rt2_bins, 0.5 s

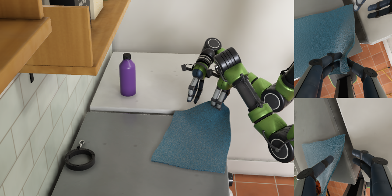R 542 -345 63, 26 44 -86, -25 -83 -50, 45, tips 0 -32 146, 12 30 147, -12 31 147. L 438 -226 107, 21 -7 -98, -48 -88 -4, 0, tips 0 6 143, 12 -10 145, -12 -10 145. Camera 546 1277 970, 10 -87 -49, -99 -11 -1

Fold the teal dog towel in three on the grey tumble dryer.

0 128 128 128 128 128 128 163 128 128 128 128 128 128 128 128 128 130 130 133 126 123 135 255 128 127 127 128 129 128 128 129 128
